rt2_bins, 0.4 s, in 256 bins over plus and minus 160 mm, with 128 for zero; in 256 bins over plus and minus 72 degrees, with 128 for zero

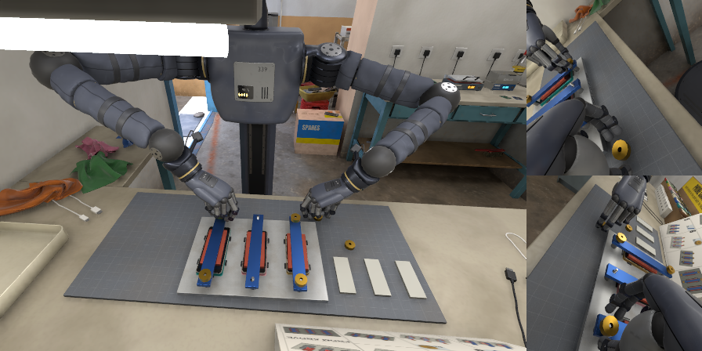R 441 -66 63, 0 0 -100, 22 97 0, 29, tips 15 25 124, 24 69 126, 6 68 126, -10 40 66, -21 39 59. L 394 205 29, 0 -1 -100, 0 100 -1, 38, tips 16 -20 124, 24 -73 125, 7 -73 125, -10 -40 66, -21 -39 59. Base. Camera 899 58 533, -80 -2 -60, -4 100 2

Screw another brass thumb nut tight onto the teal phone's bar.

0 128 128 127 128 128 116 204 128 128 128 128 120 128 128 127 128 128 128 128 128 128 128 128 128 125 128 128 128 154 128 128 128 128 128 128 128 128 128 128 128 128 128 128 128 128 128 128
